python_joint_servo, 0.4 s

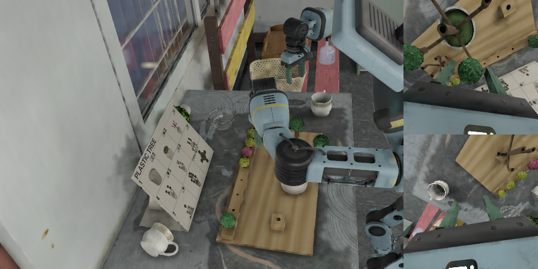R joints 126 64 -86 113 -81 100 -93, 449 -326 272, 0 0 -100, 61 79 0, 56. L joints 120 13 -86 86 94 -95 28, 508 13 238, -1 -1 -100, 71 70 -2, 68. Torso joints 409. Base. Camera 315 1057 1164, 30 -71 -63, -95 -27 -14
right.servo_j([2.203, 1.120, -1.505, 1.975, -1.414, 1.740, -1.615])
right.gripper.move(0.056)
left.servo_j([2.101, 0.228, -1.501, 1.496, 1.648, -1.657, 0.485])
left.gripper.move(0.068)
torso.move(0.409)
base.move(0.000, 0.000, 0.000)

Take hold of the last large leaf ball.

left.servo_j([2.151, 0.227, -1.457, 1.475, 1.691, -1.717, 0.475])
